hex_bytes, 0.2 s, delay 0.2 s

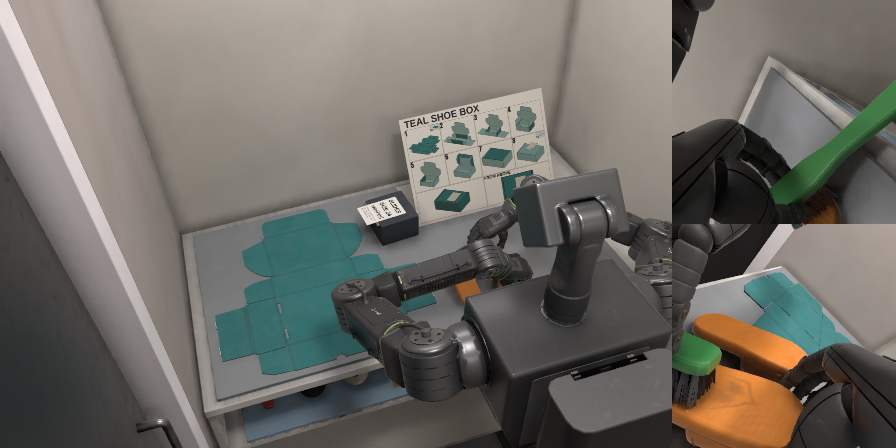R 281 1136 1122, -16 99 -4, -95 -16 -26, 51, tips 11 6 105, 18 71 105, 3 69 105, -11 65 102, -23 66 92. L 322 1139 1011, -4 94 35, -98 4 -22, 21, tips 11 -27 104, 16 -60 105, 4 -60 104, -11 -59 102, -23 -56 91. Base. Camera 1203, -6 67 74, 100 9 0

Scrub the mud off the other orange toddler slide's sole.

8008008008008008008C48008008008008008008008008008008008008008008007748307ED800800800ED2800800800800800800800800800800800800800800800800800800
